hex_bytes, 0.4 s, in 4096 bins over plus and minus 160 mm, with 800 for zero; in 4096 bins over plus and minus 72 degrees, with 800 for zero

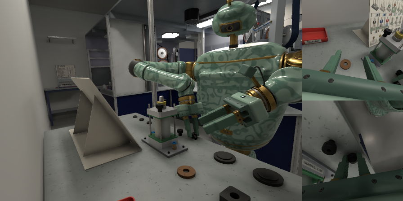R 157 256 611, 10 94 -33, 95 1 32, 22. L 135 139 393, -89 44 10, 12 0 99, 57. Base. Camera 1125, -1 18 98, 100 5 0

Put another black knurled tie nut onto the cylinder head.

7DC7FE774800800800FFF8008008008008008007C7800800800
